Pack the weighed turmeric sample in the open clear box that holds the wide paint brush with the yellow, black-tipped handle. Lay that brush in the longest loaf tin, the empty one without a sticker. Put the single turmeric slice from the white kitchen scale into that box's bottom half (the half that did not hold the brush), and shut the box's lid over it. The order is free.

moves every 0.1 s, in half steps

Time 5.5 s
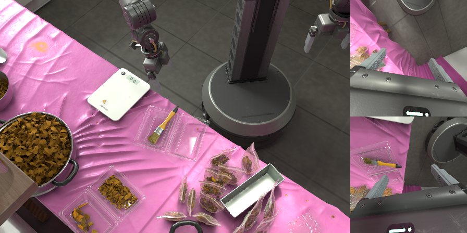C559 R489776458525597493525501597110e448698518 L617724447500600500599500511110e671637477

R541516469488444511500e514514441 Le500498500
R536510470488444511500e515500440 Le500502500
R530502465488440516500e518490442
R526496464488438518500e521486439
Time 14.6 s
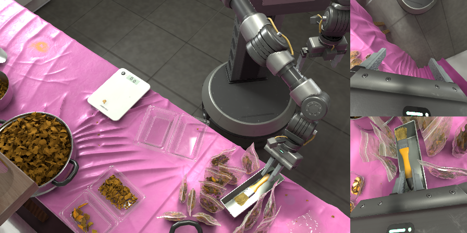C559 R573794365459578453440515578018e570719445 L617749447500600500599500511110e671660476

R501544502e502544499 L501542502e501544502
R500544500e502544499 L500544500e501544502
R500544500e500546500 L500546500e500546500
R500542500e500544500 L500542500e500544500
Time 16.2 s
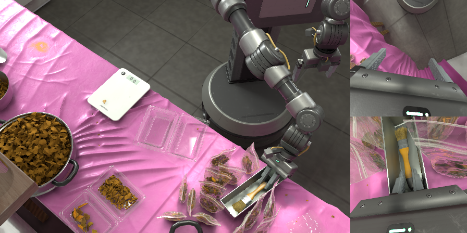C559 R574810365458578453440515579018e572737446 L617762447500600500599500511110e671674477

R500504500
R500500500500500500500
hold
hold
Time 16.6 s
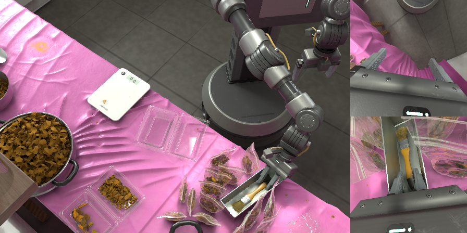C559 R574810365459578453440516579026e572737446 L617762447500600500599500511110e671674477

hold
hold
R500498500 L500496500
R500490500e498496499 L500488500e500490500
R500476500e498482499 L500476500e500478500
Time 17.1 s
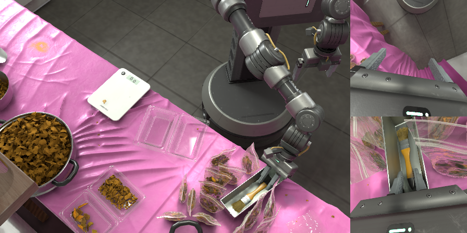C559 R574809364459578453440516579026e572737446 L617760447500600500599500511110e671674477

R498462501e498466501 L498464501e500464500
R501452502e500456500 L499456502e501456502
R501444502e498446499 L501444502e499448504
R500446500e498448499 L502446499e501450504
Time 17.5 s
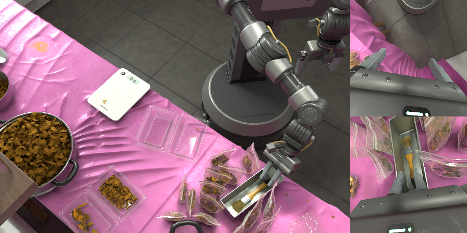C559 R574798365459578453440516579026e572728445 L617750447500600500599500511110e671665478

R500452500e500452500 L500450500e501454502
R500458500e500458500 L500458500e500458500
R500458500e500458500 L500460500e500458500
R498460501e500460500 L500460500e499460498
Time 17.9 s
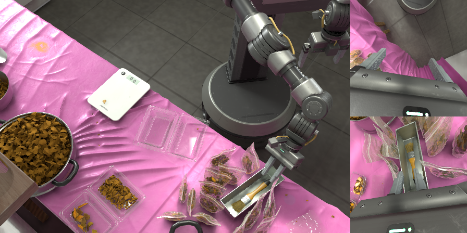C559 R574790365459578453440516579026e571719445 L617742447500600500599500511110e671656478

R500458500e500458500 L500458500e499458498
R500456500e500458500 L500456500e500456500
R500458500e500458500 L500458500e500456500
R500456500e500456500 L500456500e500456500
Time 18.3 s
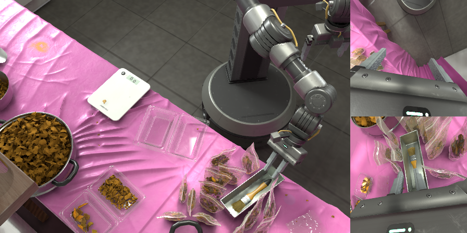C559 R574781365459578453440516579026e571710445 L617733447500600500599500511110e671647478

R500456500e500456500 L500456500e500456500
R500458500e500458500 L500458500e500458500
R501460502e500460500 L501458502e500458500
R500458500e500458500 L500458500e500458500
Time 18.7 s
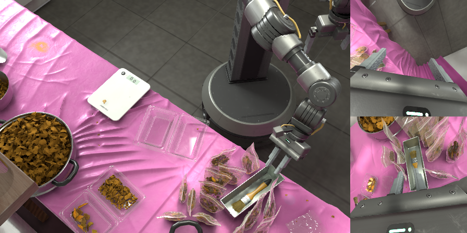C559 R574772365459578453440516579026e572702445 L617724447500600500599500511110e671639478

R500458500e500458500 L500458500e500458500
R500460500e500460500 L500462500e499460498
R501468502e502466501 L500470500e500464494
R500482500e502480501 L500482500e500478494
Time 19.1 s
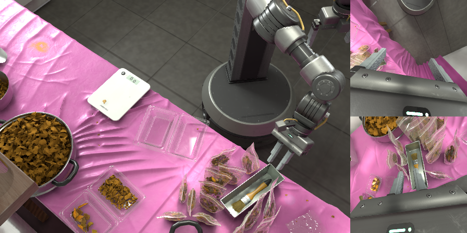C559 R574765365459578453440516579026e572694446 L617717447500600500599500511110e671630478

hold
R500500500
hold
hold
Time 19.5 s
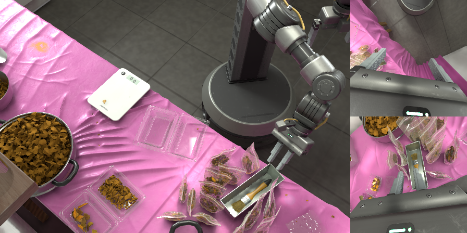C559 R574765364459578453440516579026e572693446 L617717446500600500599500511110e671630477

hold
R468502519503500497505
R435504537509500494500
R412504550510500491503
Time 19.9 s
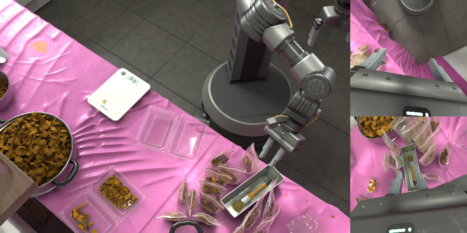C559 R566765369461580456441515579031e560688443 L618717446500600500599500511110e671630477

R398506562512500489500
R388506570513500486500
R379506575515500486500
R379506575517500487503e348466527
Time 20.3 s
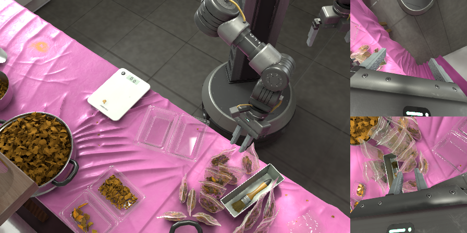C559 R544767383468587462441513580030e528681442 L617717446500600500599500511110e671630477

R377508575517500487500e359472537
R379510577517500487503e360480549
R379512577517500485500
R377512577517500487500
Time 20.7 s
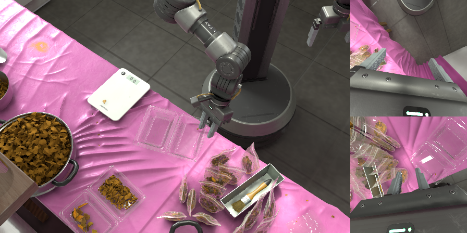C559 R520769398476593472442509581035e499677452 L617717446500600500599500511110e671629477

R379514575515500488500
R377518575513500488503 L501500502
R381520574512500491500
R380520572510500491500e409512588
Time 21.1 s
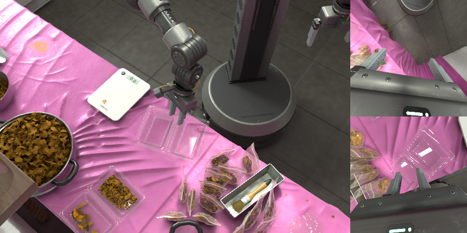C559 R495773413483597481443506582038e476680468 L617717447500600500599500511110e671629477

R382522572510500491500
R380524572510500491500e423530594
R382524572510500491500
R382526572510500491505
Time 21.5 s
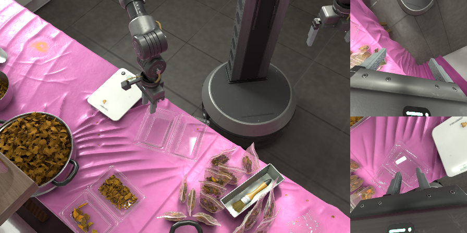C559 R471778428490599487443505582038e460685487 L617717447500600500599500511110e671629477

R382526572511500493500 L500500500
R382526572511500493503
R382526572510500491500
R382526572510500491500
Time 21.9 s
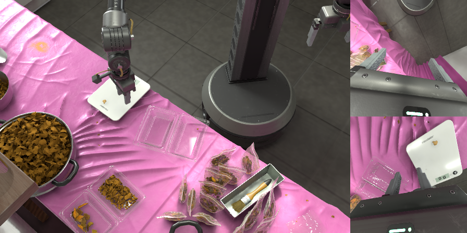C559 R447783443496600495443502582041e453689501 L617717447500600500599500511110e671629477

R387530567511500493500
R398538562509500494500
R423556545505500497500
R448566530
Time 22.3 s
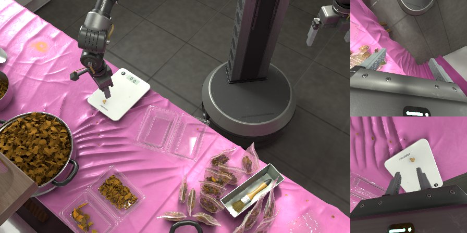C559 R428793454501600500443500582041e452692503 L617717447500600500599500511110e671629477

R475548515501500502504
hold
R500502500
hold
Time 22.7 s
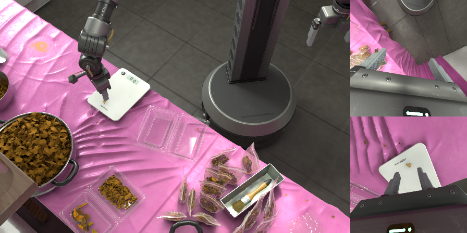C559 R426797455500600500443500582045e453695501 L617717447500600500599500511110e671629477

R502498499500500500497
hold
R500500500
hold
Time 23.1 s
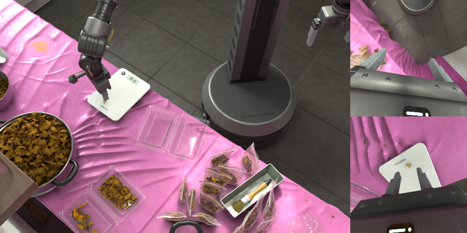C559 R426797455500600500443500582042e453695501 L617717447500600500599500511110e671629477

hold
hold
R500522500500500500497e502518493
R499544502e508526490
R497554503500500500497e511530485
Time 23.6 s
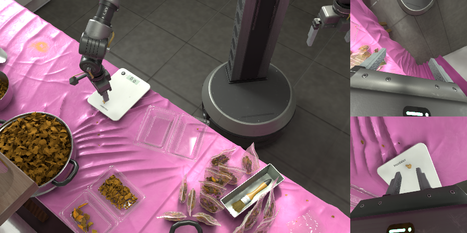C559 R426801456500600500443500582039e454698500 L617717447500600500599500511110e671630477

R496546501
R500538500500500500497
R501528502
R502514501
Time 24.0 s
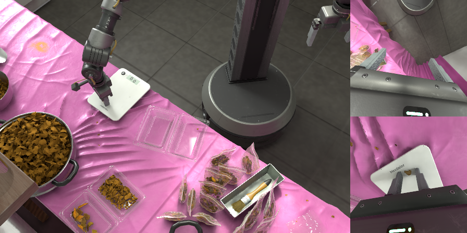C559 R426809456500600500443500582033e456702497 L617717447500600500599500511110e671629477

R500506500
hold
hold
R500504500500500500503
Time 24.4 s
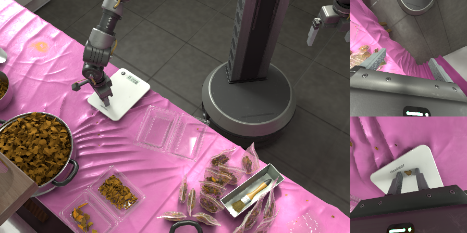C559 R426809456500600500443500582033e456702497 L617717447500600500599500511110e671629477

R500502500500500500497
hold
R500502500500500500497
R500502500500500500497
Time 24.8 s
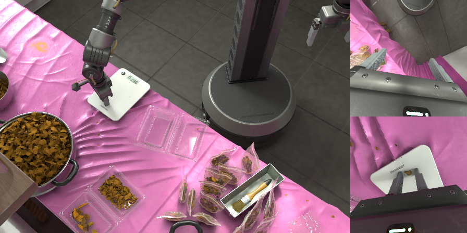C559 R426809455500600500443500582031e456702497 L617717447500600500599500511110e671629477

R499502502500500500497
hold
R501502502500500500497
hold
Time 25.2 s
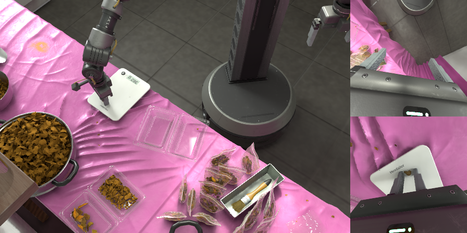C559 R426809456500600500443500582025e456702497 L617717447500600500599500511110e671629477

R502502499500500500497
hold
R500502500500500500497
hold
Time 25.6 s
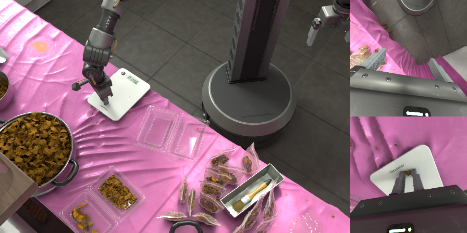C559 R426809456500600500443500582019e456702497 L617717447500600500599500511110e671629477

R500502500500500500497
hold
R500502500500500500497
hold
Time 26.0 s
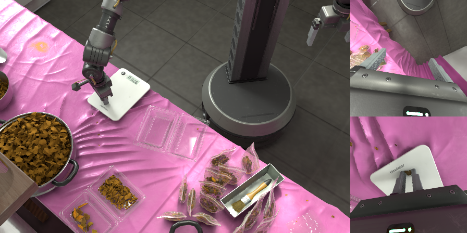C559 R426809456500600500443500582017e456702497 L617717447500600500599500511110e671629477

R500502500500500500497
hold
hold
R514474492
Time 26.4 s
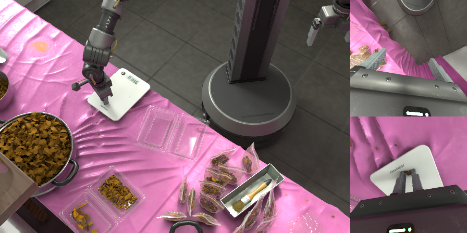C559 R426809456500600500443500582016e456702497 L617717447500600500599500511110e671629477

R531448484
R549440473500494500500
R564454469500488500500
R584474458500482500500
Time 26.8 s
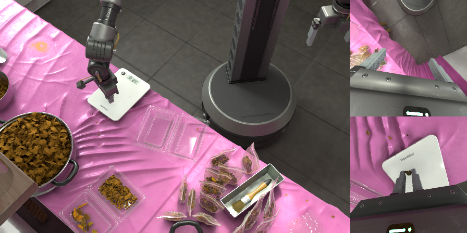C559 R435800451500600500440500580017e454697500 L617717447500600500599500511110e671629477

R595490451500476500500
R600500447502474499500
R604502446501474498500
R604502448499474498500
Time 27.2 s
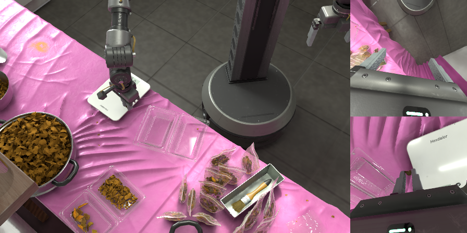C559 R454799441500600500427500569016e457696493 L617717447500600500599500511110e671629477

R606500448500472500500e534494441
R604498448500472500500
R604498446500474500500
R604502448500474500500
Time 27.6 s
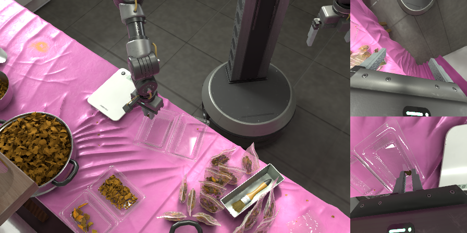C559 R475799430500600500416500554016e464696480 L617717447500600500599500511110e671629477

R604502448500472500500
R602500449500472500500
R604500446500474500500
R604500446500474500500
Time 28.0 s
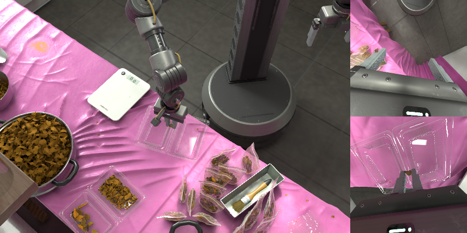C559 R496799419500600500407500536016e476697467 L617717447500600500599500511110e671629477

R597500450499476498500
R564500469499484498500
R526500489
hold
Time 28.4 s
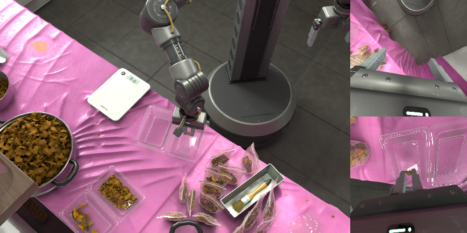C559 R510799412500600500403500525016e486698459 L617717446500600500599500511110e671629477

hold
hold
R499522498
R499544498
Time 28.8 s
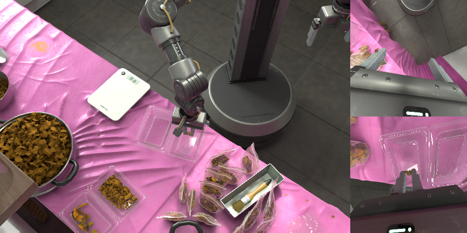C559 R510800412501600500403501526016e486699459 L617717447500600500599500511110e671629477

R500556500
R500550500
R501542502
R501530502500498500513e511514495
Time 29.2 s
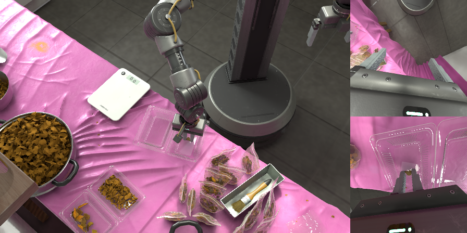C559 R510811412501600500403500526016e489706458 L617717447500600500599500511110e671629477

R500516500e507504496
hold
hold
hold
hold
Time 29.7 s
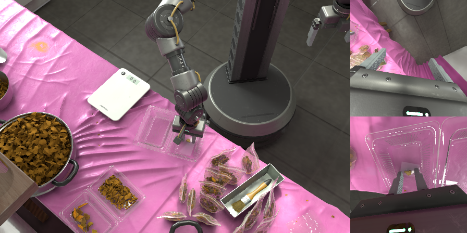C559 R509813412501600500403501525029e490706457 L617717447500600500599500511110e671629477

R502468508
R500440516496500501497
R485436531485500504507
R471454549471500508490
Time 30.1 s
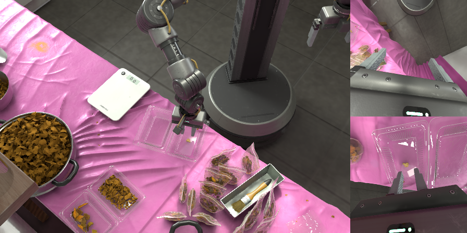C559 R508803416498600493403500525026e483700462 L617717446500600500599500511110e671630477

R453474566455500510500
R443486575443498513488
R440490578441498513500
R445488574443500511495
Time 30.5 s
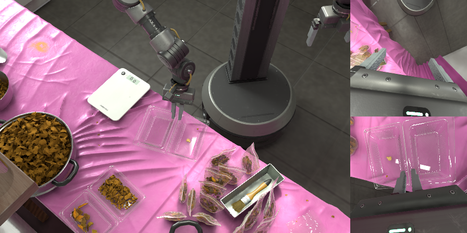C559 R497800431490590457403501524009e462700485 L617717447500600500599500511110e671630477

R454490563453500508500
R462492551463500508500
R470492537469500508500
R472494534471500508500e484520558
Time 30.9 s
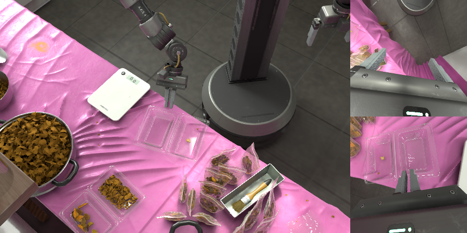C559 R490798441485575436403501524009e452702506 L617717447500600500599500511110e671630477

R470494535473498507500e491530546
R466492538471498508503
R465490540469498508503
R467490540467500509503
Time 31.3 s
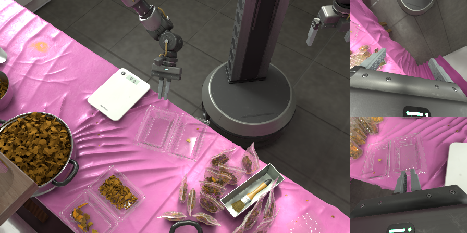C559 R484796449482561423403501524012e451708513 L617717447500600500599500511110e671629477

R467494540467500509488e513564511
R471500532471500509500e512562515
R478506526475498508500e512558524
R485508521477498506500e509552535
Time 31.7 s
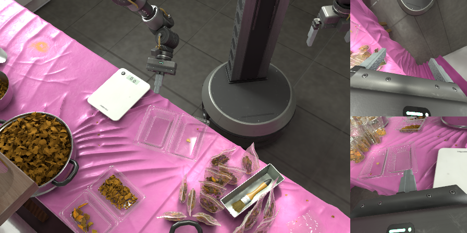C559 R479796455480545413403501523000e453718516 L617717447500600500599500511110e671630477

R485510522479500506500e508552556
R484526519485500504500e510548555
R488552509e515550544
R494552500e515542525
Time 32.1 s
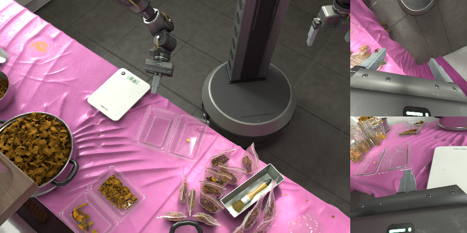C559 R476803458479537410403501523000e455728526 L617717447500600500599500511110e671629477

R499530498
R500506500
hold
hold
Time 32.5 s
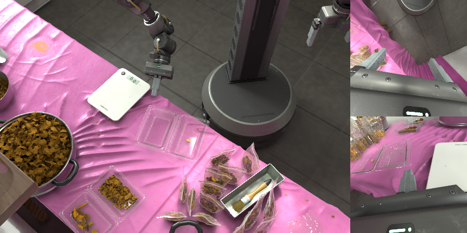C559 R476805458479537410403501523000e456730527 L617717447500600500599500511110e671630477

R497512480504502499500
R492526463508502498500e500500494
R490528455508502500500e502502493
R493522465506500500500
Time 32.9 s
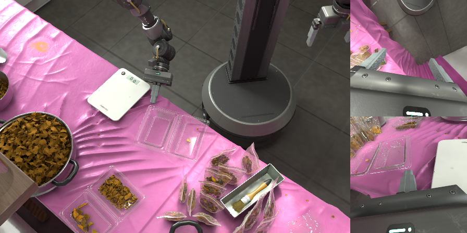C559 R474809451478541412403500524000e456731526 L617717446500600500599500511110e671629477

R495506474
R497492482
R501470489498500501500
R508452492496500501500
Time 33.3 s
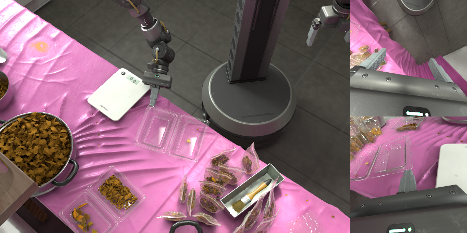C559 R474806448478541411403500524000e456730524 L617717447500600500599500511110e671629477

R517436494494500502500
R525430492492500502500
R534432489
R544438485
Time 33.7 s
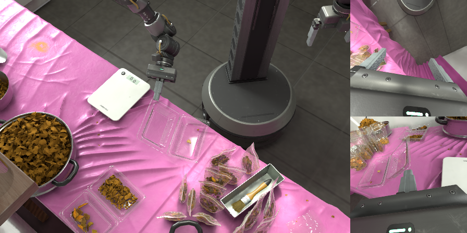C559 R480793446478538410403500524000e454725524 L617717447500600500599500511110e671629477

R551446483
R557454479
R565462479502500499500e513536503
R569472478504500499500e519550508
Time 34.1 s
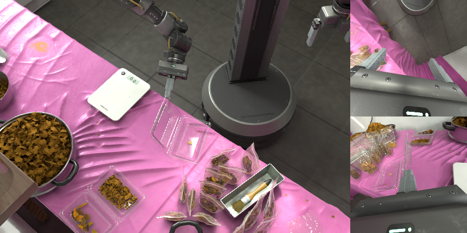C559 R492784442478539411403500524000e456728523 L617717447500600500599500511110e671629477

R571482479508500498500e530566513
R573490477510500497500e539578515
R573502477512500497500e552588511
R573512477512500497500e566594508
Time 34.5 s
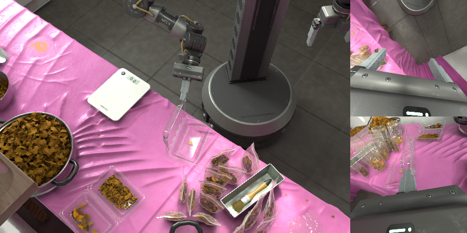C559 R506783437479546414403500524000e464744525 L617717447500600500599500511110e671629477

R569522478510500497500e574592506
R563528480508500498500e575582501
R540520488
R517508495
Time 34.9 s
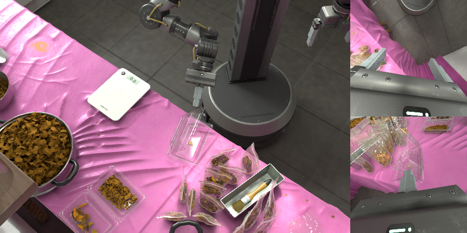C559 R516787434479550416403500524000e478759526 L617717447500600500599500511110e671629477

hold
hold
hold
R481490522500500500523
